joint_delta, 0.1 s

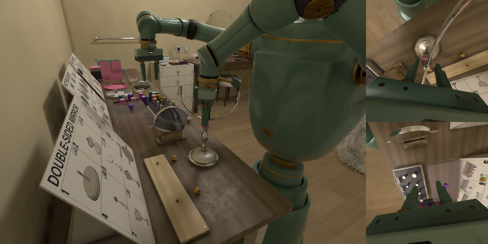R joints 123 64 -108 96 -117 114 -99, 494 -385 253, 0 0 -100, 100 5 0, 45. L joints 128 -6 -119 97 137 -68 66, 394 -68 170, 0 0 -100, 65 76 0, 40. Torso joints 286. Camera 721 429 459, -39 -80 -45, -90 43 2

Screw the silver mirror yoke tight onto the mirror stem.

L497501502498500496491460
